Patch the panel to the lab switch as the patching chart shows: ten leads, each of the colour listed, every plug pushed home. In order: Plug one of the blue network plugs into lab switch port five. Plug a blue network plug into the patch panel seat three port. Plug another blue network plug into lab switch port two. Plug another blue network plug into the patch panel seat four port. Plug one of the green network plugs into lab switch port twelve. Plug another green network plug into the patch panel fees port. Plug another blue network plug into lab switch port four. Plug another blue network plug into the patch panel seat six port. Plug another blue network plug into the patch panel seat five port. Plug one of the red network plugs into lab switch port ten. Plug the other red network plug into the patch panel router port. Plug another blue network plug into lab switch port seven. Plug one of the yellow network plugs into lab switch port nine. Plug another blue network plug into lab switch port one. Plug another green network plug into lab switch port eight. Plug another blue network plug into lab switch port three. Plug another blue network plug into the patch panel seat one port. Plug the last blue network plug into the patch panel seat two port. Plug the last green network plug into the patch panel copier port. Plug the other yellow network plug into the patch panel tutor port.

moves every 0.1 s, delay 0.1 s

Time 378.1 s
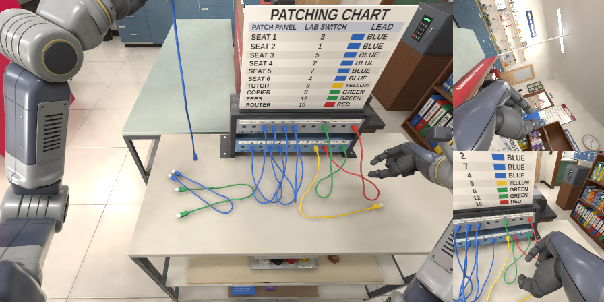C546 R596606337454585527552501586015t515525624i515568626m506543574r490540566l478539560e586625259 L478503363586459531531494405002t517465625i516442626m507454562r489456555l478458550e414591300 E500547

L485499498e492500494 B500485500
L485499498e492500494 B500485500
L485500499e492501493 B500485500
L483500499e491501493 B500484500
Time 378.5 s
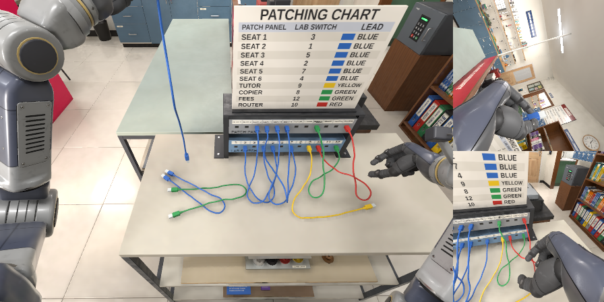C546 R596606337454585527552501586015t515525624i515568626m506543574r490540566l478539560e586625259 L472503363586459531531494405002t517465625i516442626m507454562r489456555l478458550e410591297 E500547

L483500499e492501493 B500484500
L484499498e492500493 B500484500
L484499498 B500483500
L483499498 B500483500
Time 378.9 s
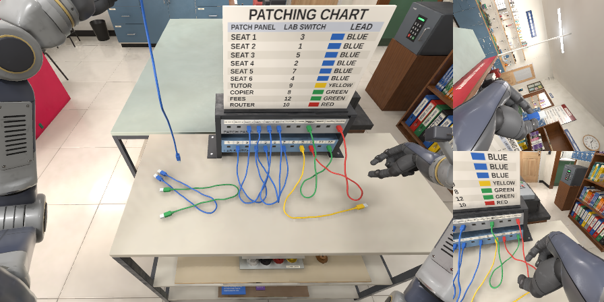C546 R596606337454585527552501586015t515525624i515568626m506543574r490540566l478539560e586625259 L464503363586459531531494405002t517465625i516442626m507454562r489456555l478458550e406592293 E500547

L483499498 B500483500
L483500499 B500483500
L482500499 B501483500
L483499498 B501483500
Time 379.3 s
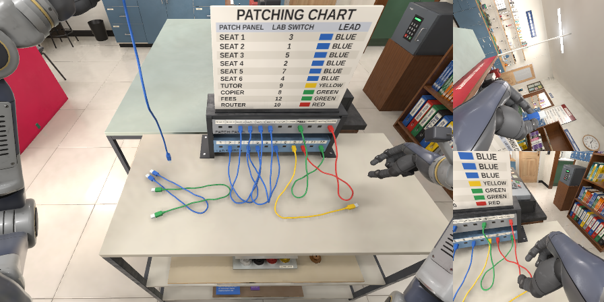C546 R596606337454585527552501586015t515525624i515568626m506543574r490540566l478539560e586625259 L457503363586459531531494405002t517465625i516442626m507454562r489456555l478458550e403592291 E500547

L483499499e493499494 B500482500
L483500499e493499494 B500482500
L484499497e495500494 B500483500
L483499498 B500483500
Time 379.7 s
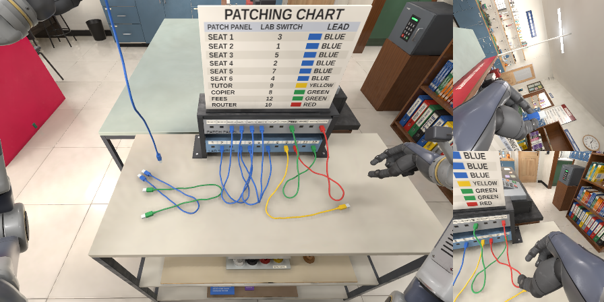C546 R596606337454585527552501586015t515525624i515568626m506543574r490540566l478539560e587625259 L449503363586459531531494405002t517465625i516442626m507454562r489456555l478458550e401592288 E500547

L482499499 B500483500
L482499498 B500483500
L484500498 B500483499
L484500498 B500483499
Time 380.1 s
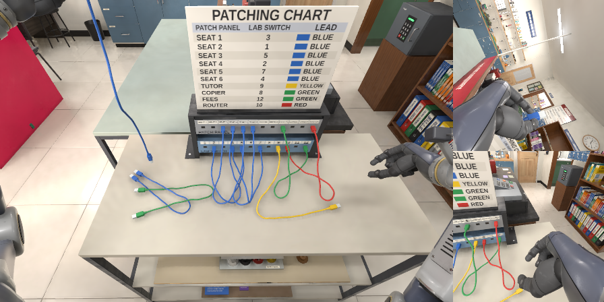C546 R596606337454585527552501586015t515525624i515568626m506543574r490540566l478539560e586625259 L442503363586459531531494405002t517465625i516442626m507454562r489456555l478458550e399593286 E500547

L484499499 B500483500
L484499499 B500483500
L484499498 B500483500
L484499498e495498496 B500484500
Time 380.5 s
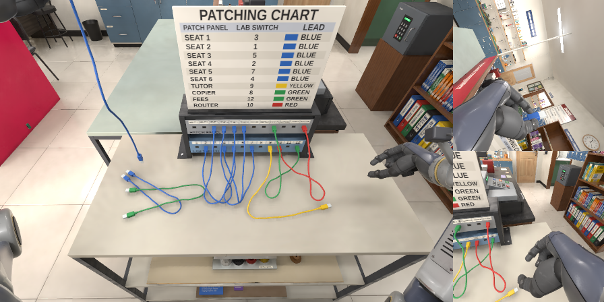C546 R596606337454585527552501586015t515525624i515568626m506543574r490540566l478539560e586625259 L435503363586459531531494405002t517465625i516442626m507454562r489456555l478458550e398593285 E500547

L484499498 B501485500
L484499498 B501485500
L485499499 B500485500
L486499499 B500485500
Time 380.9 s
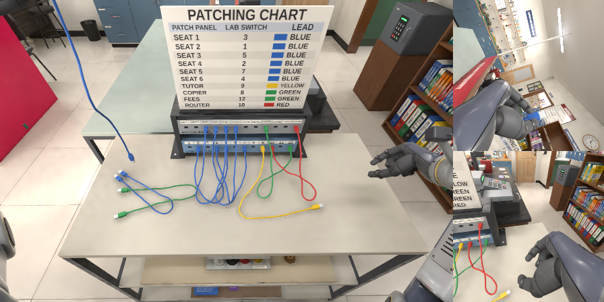C546 R596606337454585527552501586015t515525624i515568626m506543574r490540566l478539560e587625259 L428503362586459531531494405002t517465625i516442626m507454562r489456555l478458550e397592283 E500547

L487499497 B500485500
L487499498 B500486500
L487499499 B500487500
L487499499 B500487500
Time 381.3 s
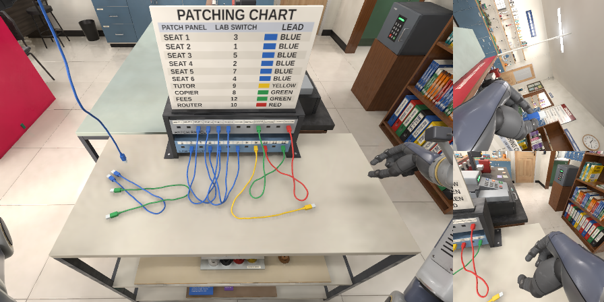C546 R596606337454585527552501586015t515525624i515568626m506543574r490540566l478539560e586625259 L421503362586459531531494405002t517465625i516442626m507454562r489456555l478458550e396591283 E500547

L487500499 B500487500
L489500498 B500488500
L490499498 B500489500
L490499498 B500489500
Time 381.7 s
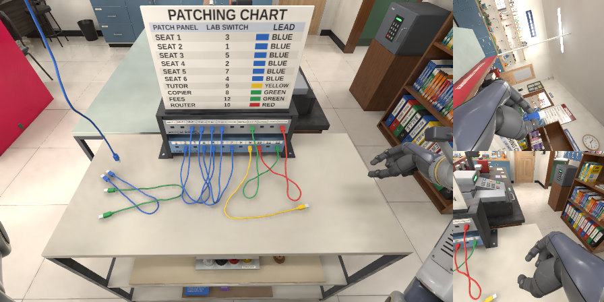C546 R596606337454585527552501586015t515525624i515568626m506543574r490540566l478539560e586625259 L416503362586459531531494405002t517465625i516442626m507454562r489456555l478458550e395590283 E500547

L489499498 B500490500
L490499498 B500490500
L491499499 B500491500
L493499499 B500492500
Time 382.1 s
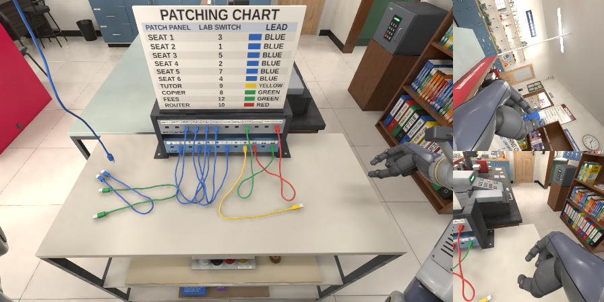C546 R596606337454585527552501586015t515525624i515568626m506543574r490540566l478539560e587625259 L411503362586459531531494405002t517465625i516442626m507454562r489456555l478458550e395589283 E500547

L493499498 B500492499
L492500498 B500492500
L494500498e497498497 B500493500
L495499498 B500495500
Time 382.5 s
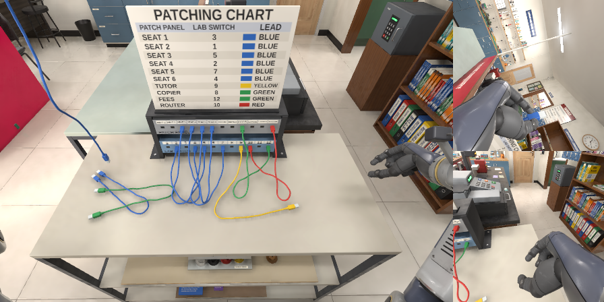C546 R596606337454585527552501586015t515525624i515568626m506543574r490540566l478539560e587625259 L408503362586459531531494405002t517465625i516442626m507454562r489456555l478458550e394589283 E500547

L495499499 B500495500
L495500499 B500495500
L497500499 B500496500
L499499499 B500497500
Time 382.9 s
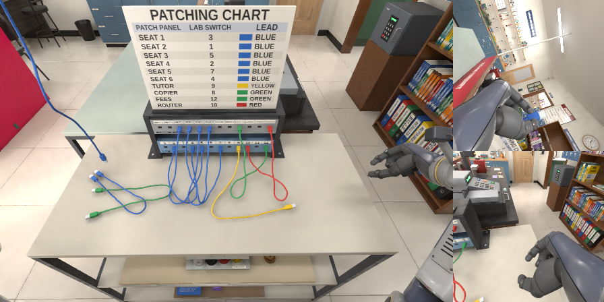C546 R596606337454585527552501586015t515525624i515568626m506543574r490540566l478539560e587625259 L406503362586459531531494405002t517465625i516442626m507454562r489456555l478458550e393588282 E500547

L498499498
L498499498 B500498500
hold
hold
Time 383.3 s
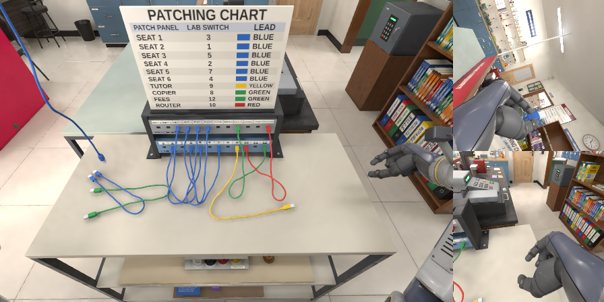C546 R596606337454585527552501586015t515525624i515568626m506543574r490540566l478539560e586625259 L405503362586459531531494405002t517465625i516442626m507454562r489456555l478458550e393587282 E500547

hold
hold
hold
hold
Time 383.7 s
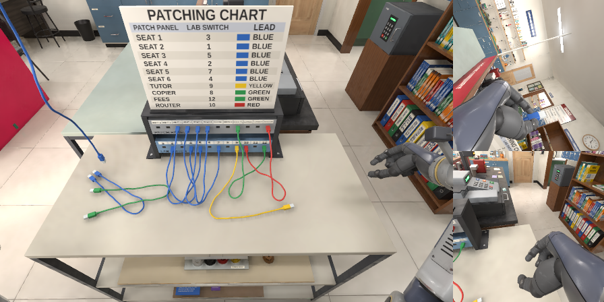C546 R596606337454585527552501586015t515525624i515568626m506543574r490540566l478539560e586625259 L405503362586459531531494405002t517465625i516442626m507454562r489456555l478458550e393587282 E500547

hold
hold
L502499491500500501500
L504499481
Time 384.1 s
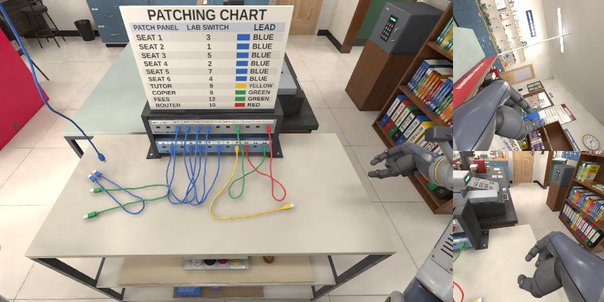C546 R596606337454585527552501586015t515525624i515568626m506543574r490540566l478539560e587625259 L405503362586459531531494405002t517465625i516442626m507454562r489456555l478458550e393587282 E500547

L507499467501501502500
L510499456501501504500
L511498450501501504500t502484494i503517494
L511498448500502504500t502481492i504520492e492508477
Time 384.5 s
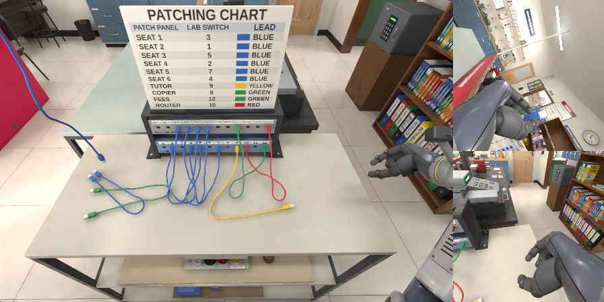C546 R596606337454585527552501586015t515525624i515568626m506543574r490540566l478539560e587625259 L408503349587462530531496405002t517465625i516442626m507454562r489456555l478458550e392591276 E500547

L511498448500502505500t502478491i504523491e491504476
L512498448501502505500t502476490i503526489e494505478
L512498449501502505500t503474489i502529486e495505480
L512501452501501505500t504471487i503531484e496504480
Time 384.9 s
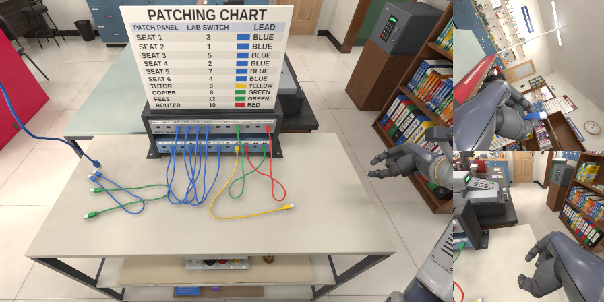C546 R596606338454585527552501586015t515525624i515568626m506543574r490540566l478539560e587625259 L413503327590467529529498404001t516464624i519442627m507454562r489456555l478458550e389594266 E500547

L511510464500498506500
L508521478499495507500t505471487i505530485
L506533493498492508500
L503542505497489509500t504474489i505526488
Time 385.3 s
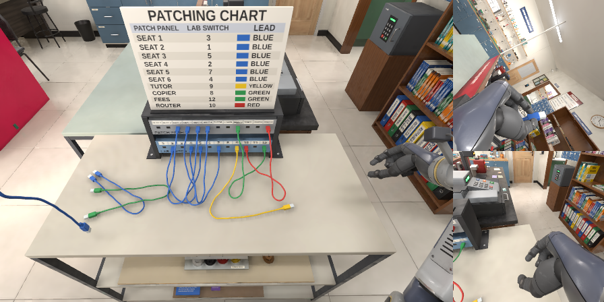C546 R596606338454585527552501586015t515525624i515568626m506543574r490540566l478539560e586625260 L417508312591475532533500406001t516465624i516443626m507454562r489456555l478458550e388599258 E500547

L502546511497488510500t502482493i503518493
L501547511496487510500t501484494i503516494
L502547510495487510500t501481493i503519492e524527486
L503547510495487510500t502478492i504522491e527527486
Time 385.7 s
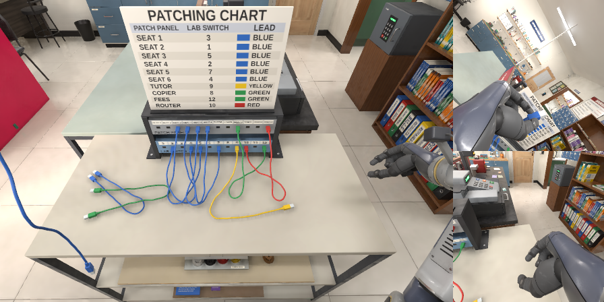C546 R596606338454585527552501586015t515525624i515568626m506543574r490540566l478539560e586625259 L418528317586490549550501413002t518465624i516442626m507454562r489456555l478458550e398611252 E500547

L505547512494487510500t502476490i505525489
L506547513493487509500t502473489i505527488
L507546515493486509500t502471487i506530486
L508544516493486509500
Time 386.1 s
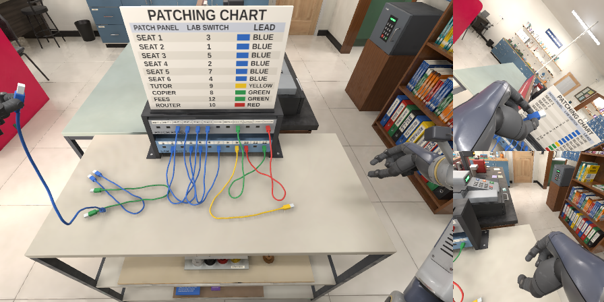C546 R596606338454585527552501586015t515525624i515568626m506543574r490540566l478539560e587625260 L419550323575506566566502425002t518465624i516442626m507454562r489456555l478458550e411623248 E500547

L508540518492486508500i506530485
L507536521491486508500
L506534523490486508500
L506534524490485507500
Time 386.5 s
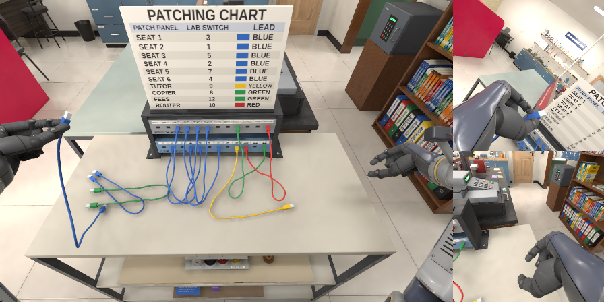C546 R596606338454585527552501586015t515525624i515568626m506543574r490540566l478539560e586625260 L422569332558523578580503440001t518465624i516443626m507454562r489456555l478458550e427630247 E500547

L507533525489485506500
L508532525489485506500e504501506
L507532524489485506500e499499509
L506532524489485506500e494497515
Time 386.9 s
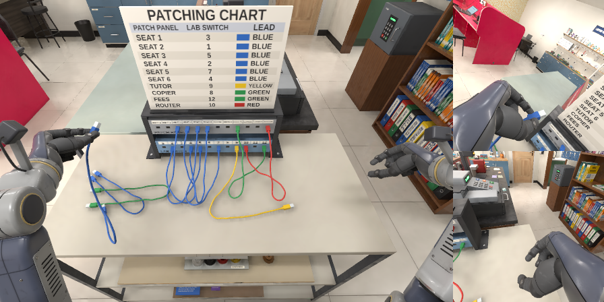C546 R596606338454585527552501586015t515525624i515568626m506543574r490540566l478539560e586625260 L424584344538541583591503458001t518465624i516443626m507454562r489456555l478458550e434632248 E500547

L507531526489485505500t501474489i505527487
L508531528488485504500t500481493i504520492
L509532529488485503500t500485495i503516494
L508532529488486503500t499486495i500515494
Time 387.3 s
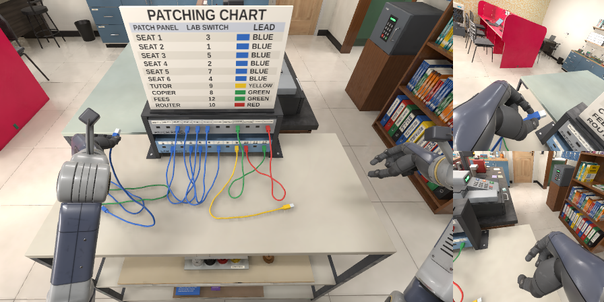C546 R596606338454585527552501586015t515525624i515568626m506543574r490540566l478539560e586625260 L427599356516557580597504478002t518465624i518442626m507454562r489456555l478458550e430630258 E500547

L509532528489486502500t501486495i498516494
L510533526489487502500t502484495i502517494
L507534522490491501500t502481493i503520492e502487528
L504534518492494500500t502478492i504523491
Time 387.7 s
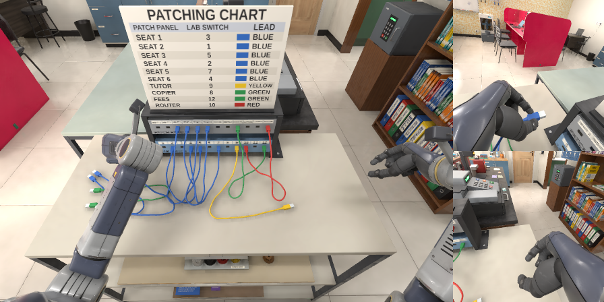C546 R596606338454585527552501586015t515525624i515568626m506543574r490540566l478539560e586625259 L431615368498571571600505498002t517465624i516442626m507454562r489456555l478458550e429624273 E500547

L502534513493497500500t503476490i505525489
L502534510494499500500t503473488i506528487
L506531509495500500500t503470487i506530485
L512526510496501500500t502474489i505528487
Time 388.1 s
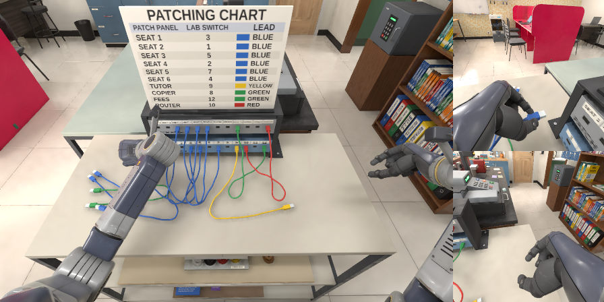C546 R596606337454585527552501586015t515525624i515568626m506543574r490540566l478539560e586625259 L432630375493578562600506504002t517465624i516442626m507454562r489456555l478458550e431622279 E500547

L518520512t503471487i506530485
L521517514t502478491i504523490
L517517516t501486495i502515494
L510516517t501485495i503517494
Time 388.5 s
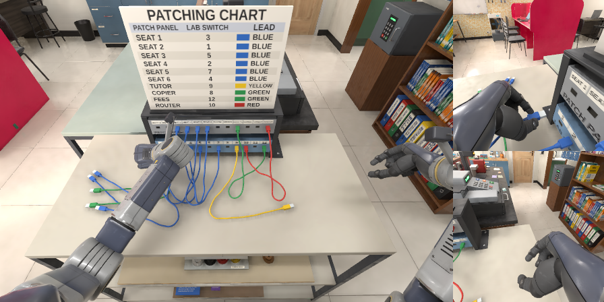C546 R596606337454585527552501586015t515525624i515568626m506543574r490540566l478539560e586625259 L439641380493580559600506503002t517465624i516442626m507454562r489456555l478458550e435620283 E500547

L504512513
L501507509500500499500t501481493i503520492e501493510
L500503504t501483494i501518493
L499500500t501485495i501515494
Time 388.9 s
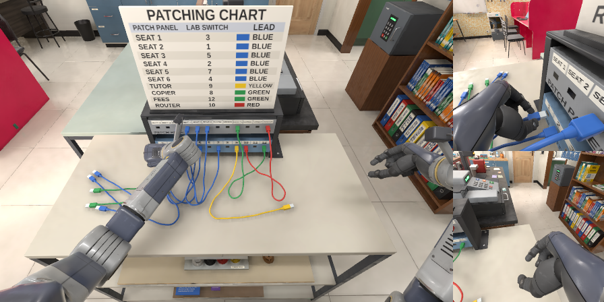C546 R596606337454585527552501586015t515525624i515568626m506543574r490540566l478539560e586625259 L442646387494580559600506503002t517465624i517442626m507454562r489456555l478458550e437617288 E500547

hold
hold
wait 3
L500499500
hold
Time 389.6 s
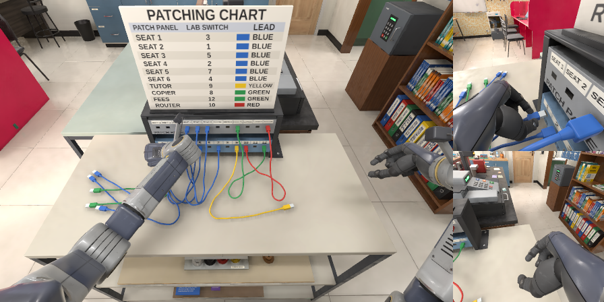C546 R596606337454585527552501586015t515525624i515568626m506543574r490540566l478539560e586625259 L442646387494580559600506503002t517465624i516442626m507454562r489456555l478458550e437617289 E500547

hold
hold
L498501499
L497503498
L497503499
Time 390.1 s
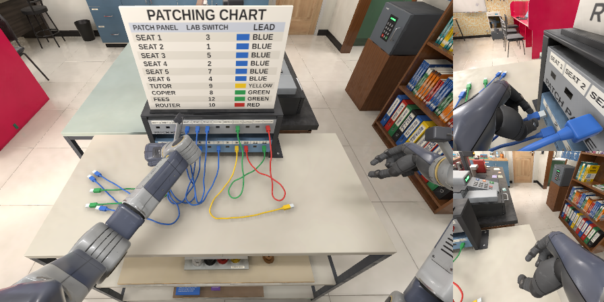C546 R596606337454585527552501586015t515525624i515568626m506543574r490540566l478539560e586625259 L442647387494580559600506503002t517465624i516442626m507454562r489456555l478458550e437616289 E500547

hold
hold
L500500499
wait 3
L500499500
L500499502
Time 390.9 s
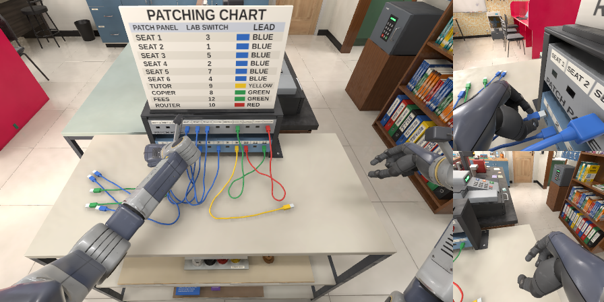C546 R596606337454585527552501586015t515525624i515568626m506543574r490540566l478539560e586625259 L442648388494580559600506503002t517465624i516442626m507454562r489456555l478458550e437617289 E500547

L499498503
hold
Lt501484495i503517494
Lt502482493i504520492
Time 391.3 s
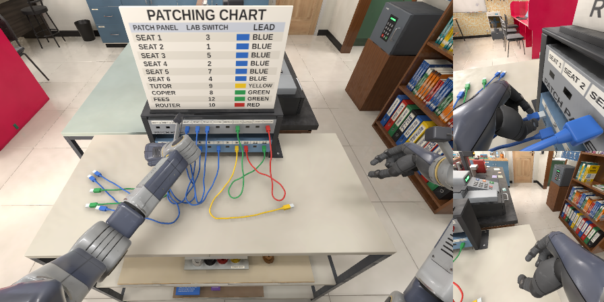C546 R596606337454585527552501586015t515525624i515568626m506543574r490540566l478539560e586625259 L442647389494581559600506503002t516465624i516442626m507454562r489456555l478458550e437616290 E500547

Lt501484495i503517494
L500500500t502481493i503520492
Lt502479492i502523490
Lt503476491i504526489
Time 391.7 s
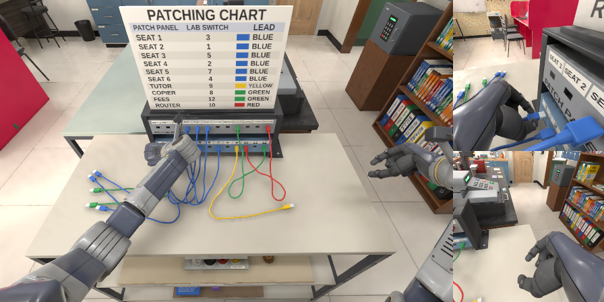C546 R596606338454585527552501586015t515525624i515568626m506543574r490540566l478539560e586625259 L442648389494581559600506503002t516465624i517442626m507454562r489456555l478458550e437616290 E500547

Lt503474489i503528487
Lt504471487i505531485
L499499497500499499500i506530485
L498498494500498498500
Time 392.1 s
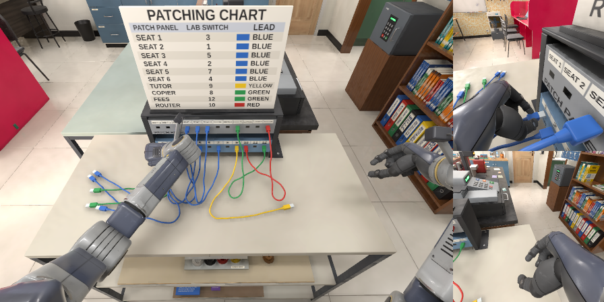C546 R596606338454585527552501586015t515525624i515568626m506543574r490540566l478539560e586625259 L442648389494581559600506503002t516465624i516442626m507454562r489456555l478458550e437616290 E500547

Lt503474489i505527487
L499499498500499499500t502482494i504519493
Lt501486496i502515495
L499500501
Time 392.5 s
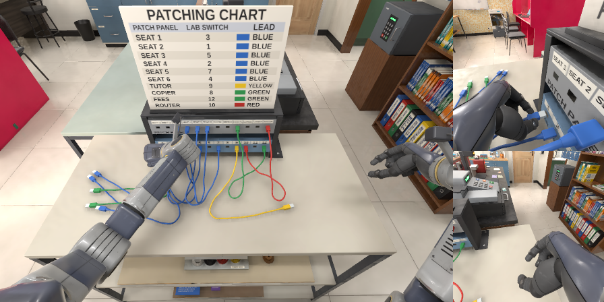C546 R596606337454585527552501586015t515525624i515568626m506543574r490540566l478539560e586625259 L441647387494581559600503505002t517465624i518442626m507454562r489456555l478458550e437616289 E500547

Lt502486495i500516494
Lt502485495
L500499499
hold
